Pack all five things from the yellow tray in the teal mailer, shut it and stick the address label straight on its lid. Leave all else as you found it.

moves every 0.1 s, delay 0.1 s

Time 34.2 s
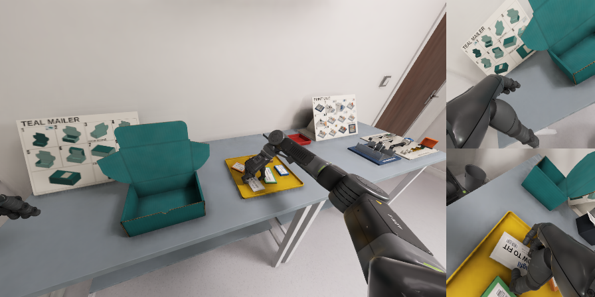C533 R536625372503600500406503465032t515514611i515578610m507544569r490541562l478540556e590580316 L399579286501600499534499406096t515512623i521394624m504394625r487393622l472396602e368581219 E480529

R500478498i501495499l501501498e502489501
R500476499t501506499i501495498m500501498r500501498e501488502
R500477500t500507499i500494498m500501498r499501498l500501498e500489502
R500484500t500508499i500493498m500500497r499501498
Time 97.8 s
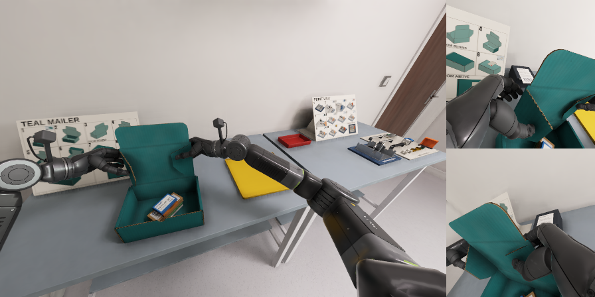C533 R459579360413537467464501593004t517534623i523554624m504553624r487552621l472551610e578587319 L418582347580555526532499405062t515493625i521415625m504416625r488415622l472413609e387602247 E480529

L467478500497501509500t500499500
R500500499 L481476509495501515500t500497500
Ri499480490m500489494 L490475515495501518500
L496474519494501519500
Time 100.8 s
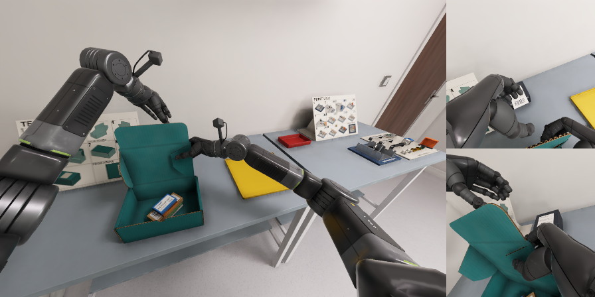C533 R459579360413537467464500593004t515534623i520553625m504552624r488552622l472551610e577587319 L450553374541591510528498404061t515491625i521415625m504416625r488415622l473413609e416553284 E480529

R501505498 L508501471492503498500
R501506499 L507501470492502498500
L507504470492501498500e486501494
Rt498530487i500484492m501487492 L506510471491500498500t500502499e481499491
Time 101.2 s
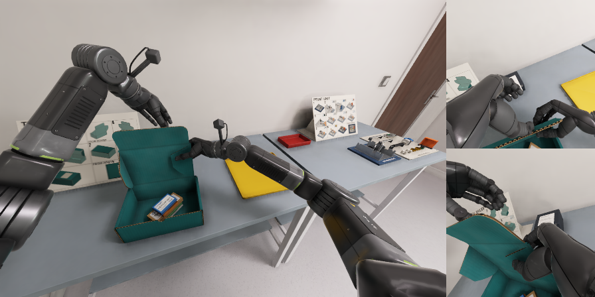C533 R459579360413536466464500593004t515532623i520551624m504551623r488551621l472551610e577588319 L453553363544590500524488404056t515487625i521415625m504416625r488415622l473413609e413556284 E480529

L505516475490500498500t500506499e483500491
Ri500487493r500498499 L504520480490500497500t499509500e486500493
L501523484490501497500t498512500e488503494
L497524486490501497500t497513500e490507495
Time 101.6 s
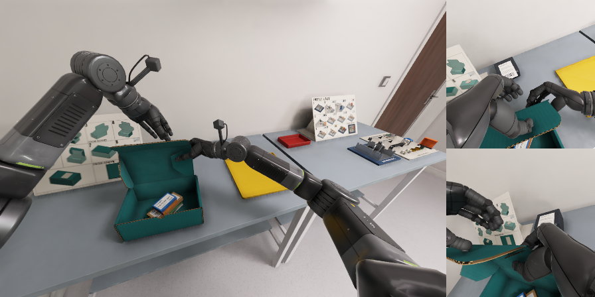C533 R459579360413536466464500593004t514530624i517550623m505550622r488551621l472551610e577588319 L455559354547588489524475406053t517484624i521415625m504416625r488415622l473413609e406555281 E480529

L493523488490500498500t497514500
Rt499533485i502487494m500489493 L490522491490500498500t496511500
R500505502 L489520494492500498500t496506500
L489517496494500498500t497500500i500501500l500501500
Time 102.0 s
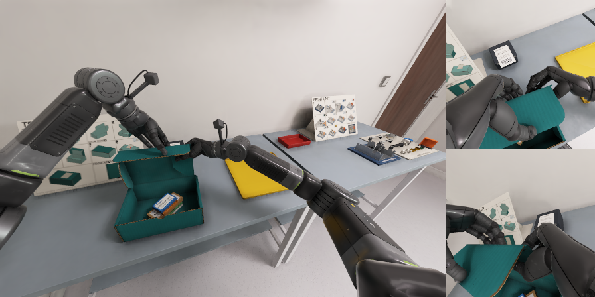C533 R459579360413536466464500593004t514531624i517550623m505550622r488551621l472551610e577588319 L453568350550584477523461411068t516498624i521415625m505415625r488414622l473413609e403559279 E480529

L492512497t499488501i500504500m499503500r499500500l500505500
Lt499486501
Lt497485500m499505499l499502500
Lt496485500i500504500r500502500l499503501
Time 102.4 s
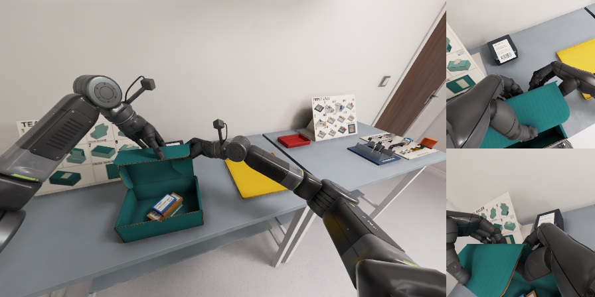C533 R459579360413536466464500593004t514531624i517550623m506550622r488551621l472551610e577588319 L451570349551582474522459412068t518498624i521416625m505414625r488411622l473415608e402561279 E480529

Lt496484500i500505500m500506500l499504501
Lt496483500i500506500
Rt498517494i502492496m499494496r500499500 L496503501495500500500t496482500r500503500l499503501
Rt500499500i500499500m500499500r500501500 L496501505489500498500t496481499i500507499m499507499
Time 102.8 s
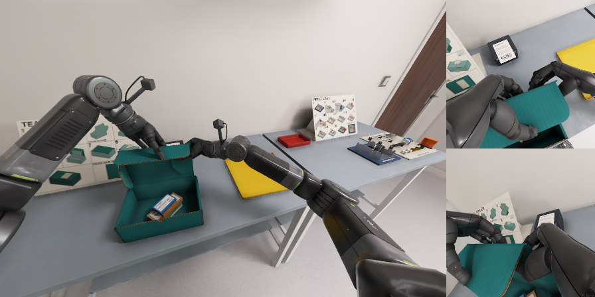C533 R459579360413536466464500593004t515531624i517550623m505550622r488551621l472551610e577588319 L451570349551582474522459412067t518498625i521416625m505414625r488411622l473415609e402561279 E480529

R500506501i499501500m500501500l500501500 L495501505488499497500t495479499i499507500e513484508
R501505499t499499500i499501500m501501500r500502500l500502500 L494504502493499498500t495477499i499507500l499502500e502489501
R503500496t499499500i499502500m501502500r500503500l500503500 L494505498t496474499
R508498494t499498500i499502500m501503500r500503500l500504500 L495506496t497473498i500507499r500503500l500502500
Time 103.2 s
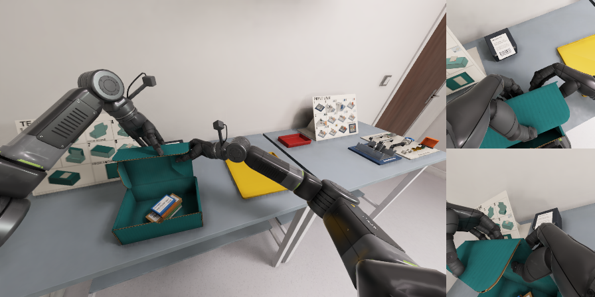C533 R459581360413537467464501593009t515528624i517552624m505552623r488553621l472552610e577588318 L450570350553578466521449416067t517499624i521418625m505415624r488412621l473415609e406555280 E480529

R518498498t500494500i500512501m500512501r500511500l500509500 L496508497
R529499504t500488500i501517501m500517502r500516500l500519500 L496510498t499473498i500508500m500507500r500504500l499504501
R540499510t500483500i501518501m499521502r500519500l500525500 L495511498t500473498i500509500r500504500
R546499513t500486500i503517501r500513501 L495511498497500500500t500472497r500504500
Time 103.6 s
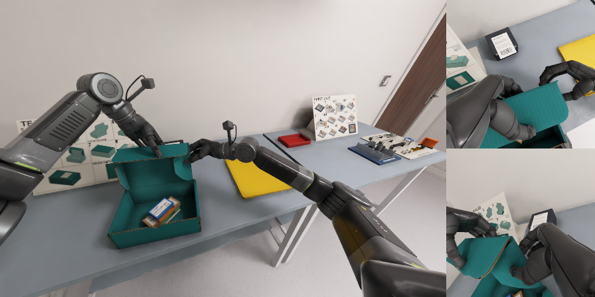C533 R468580361413537467465501594034t515518624i518566625m505568625r488567621l472568610e584588316 L449571350552578467521450416063t516496624i521419625m505416624r488414621l473416609e404556279 E480529

R547499515501500500500t500496500i502512500m499510500r500512500l501511499 L495509494500500500500t501479497i499509499m499508500r499503500l500501500
R544499519502500500500t500502500i502507500e522496487 L497508487506500502500t499492499i499506499
R532501525505501499500e510498494 L497511482511499503500t499497500i499502500m499504500
R514503531510502498500i501501500e494502503 L496513480513499503500t497495499r500501500
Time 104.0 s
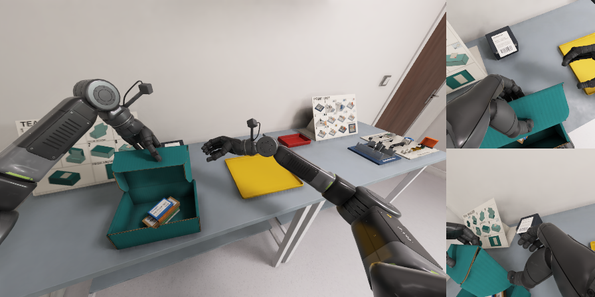C533 R486581368413537468465499594055t515511624i520581625m504581625r488581621l473583609e594586310 L448574347551580470521454414046t517486624i521426625m504423625r487418621l473418609e400559277 E480529

R499505534513502498500 L496514481513499504500t496493499i500499500
R491506534515503498500 L497513481514500504500t493492499i500499500m500501500
R488507532515503497500 L499512481516500505500t494493499i500498500e481523479
R485508528515504497500 L500513482517500505500t494492500m500501500e482523478
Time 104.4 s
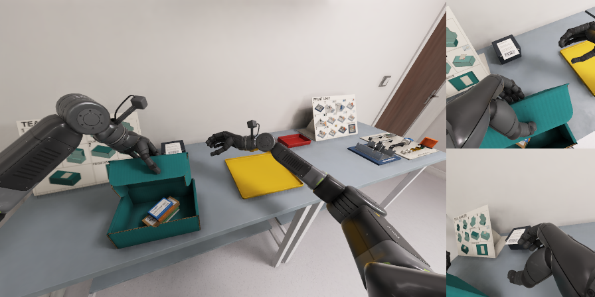C533 R487584382413545478468483593055t515512624i521581625m504581625r488582621l473584609e589588313 L448578340547587486524473407052t519491624i521425625m504422625r487418621l473418609e391567269 E480529

R479508523515504498500 L502512483517500504500t495493500
R474510518515503498500 L503514484517500504500m500501500
R469511513515503498500 L503514485517500505500i500499500
R466512508515504497500 L503515485517500505500t496493500
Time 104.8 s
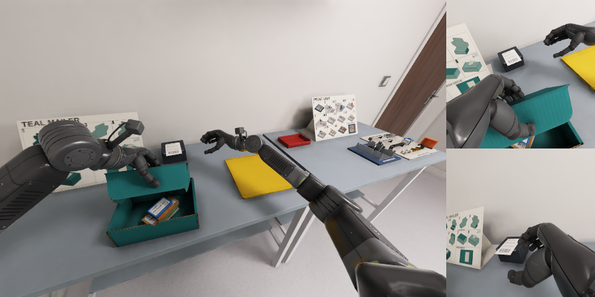C533 R480587391414550490470467590055t515512624i521581625m504581625r488582621l473584609e579592317 L449582335543590505525493403054t518492624i521424625m504422625r487418621l473418609e384575261 E480529

R463513503515504497500 L503515485517500504500
R462513501514503498500 L503515486517500504500m500502500
R460514500514503498500 L503516487517501505500
R460514500514503498500 L502517488517501505500
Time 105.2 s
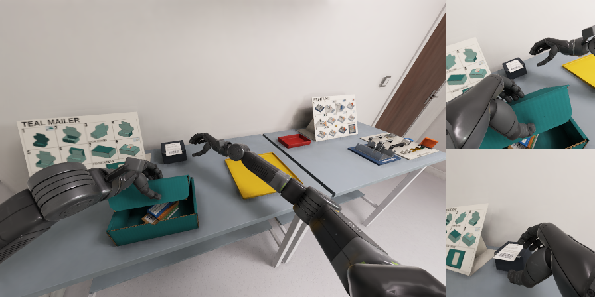C533 R464593394416554506473449581055t515512624i521581625m504581625r488582621l473584609e569595318 L451588329536589528524520405054t517491624i521423625m504421625r487418621l473418609e380582252 E480529

R462512499513503498500 L502517490516500504500m500502500
R464512499512503498500 L502518490516500504500
R469511499511502498500 L502517491516500504500
R474510499510502499500 L502516493514500504500
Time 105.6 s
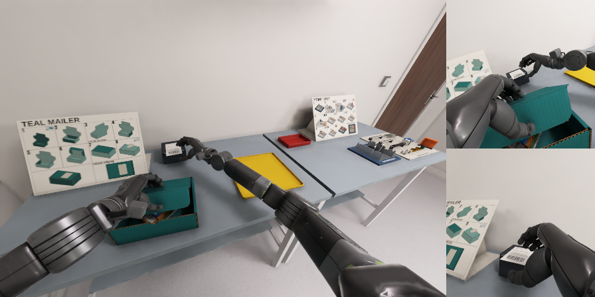C533 R450598394418554517474437573055t515512624i521581625m504581625r488582621l473584609e556600318 L451594326532583545522540411054t517491624i521423625m504420625r487418621l473418609e379591243 E480529

R483506499507502499500 L501512495512500503500t498495500
R492503499 L501509496508500502500e500510487
L501506498505500501500
Lr500500501
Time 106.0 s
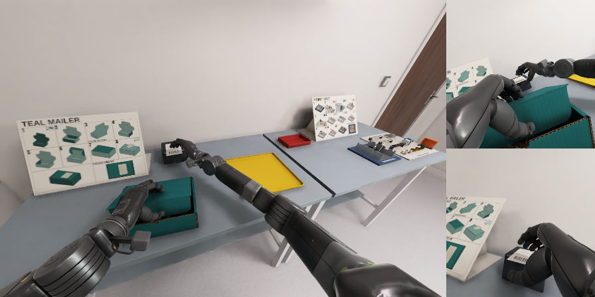C533 R443602394419554524474430567055t515512624i521581625m504581625r488582621l473584609e548602317 L452599324528576559520555419053t517490625i521423625m504420626r487418621l473418609e379598236 E480529

L500501500
R500499499 L500500500
hold
L500499500499500500500t499496500m500502500r500500499
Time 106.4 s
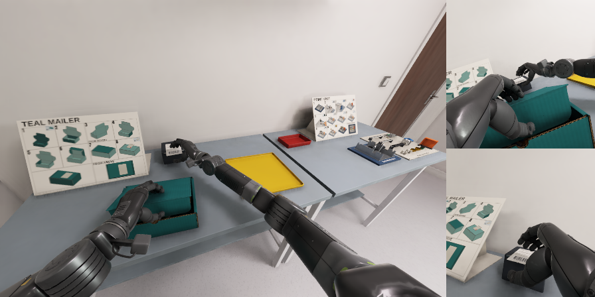C533 R442601394419554524474430567055t515512624i521581625m504581625r488582621l473584609e548602317 L452599324528575560520556420053t516490625i521423625m504420626r487417622l473418609e379599235 E480529

R501499499 L500497498493501499500t500499500m500501500r500500499
L501495496486501497500t500501500m500499500r500499500
L502494495481501495500t500501500i500498500r500499501l500498500
L503496494480501495500t499500500i500498500m500500499r500499501l500497500
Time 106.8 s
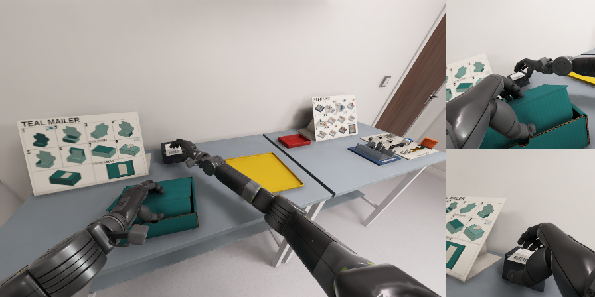C533 R442602394419554524474430567055t515512624i521581625m504581625r488582621l473584609e548602317 L452598323531581550521545413059t517494625i521423625m504416626r487415622l473418609e378595237 E480529

L503498493480501495500t499500500i500497500m500500499r500499500l500497500
L503500493481500495500t500504500i500493500m500495500r500496500l500494500
L502502494482500496500t500509500i500486501m500489500r500491499l500491498e501486513
L502504496483500496500t499506500m500489500r500492499
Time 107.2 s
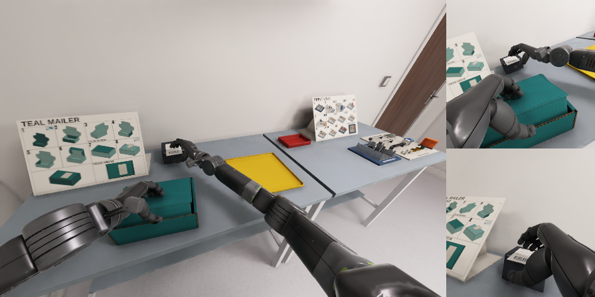C533 R443602394419554524474430567055t515512624i521581625m504581625r488582621l473584609e548602316 L453598319537589527523519404066t516495625i521417625m504412626r487408622l473411609e378589243 E480529

L501506499485500497500i500493500m500496500r500494499l500496498
L501507500488500497500
L500506500492500498500m500502500r499499500
L500505500494500498500r499500500
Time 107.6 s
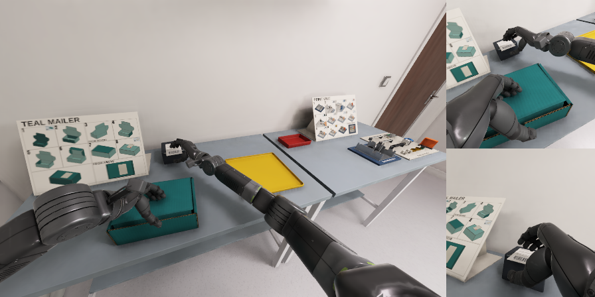C533 R442602394419554524474430567055t515512624i521581625m504581625r488582621l473584609e548602316 L453601318541591509523499403079t515500625i521407626m504406626r488401621l473409608e379586248 E480529

L501505499r499501500
L501506498r499502501
L502507496r499503501
L502508494r498504501
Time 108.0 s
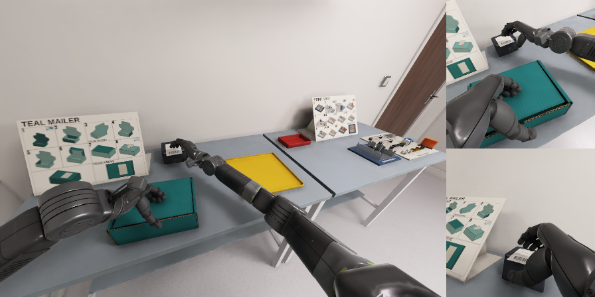C533 R442601394419554524474430567055t515512624i521581625m504581625r488582621l473584609e548603317 L453602318542591507523497403079t515500625i521407626m504406626r489400621l473408608e379586248 E480529

L503507493r498506502
L503507493r497508502
L503506494r497511502
Lr497513503
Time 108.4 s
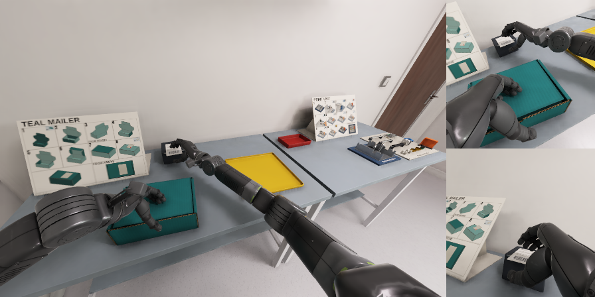C533 R442602394419554524474430567055t515512624i521581625m504581625r488582621l473584609e548602317 L454603317541591508523498403079t515500625i521407626m504406626r489396620l473408608e379587247 E480529

Lr496515503
Lr496516503
Lr496516502
Lr496516502l499497499
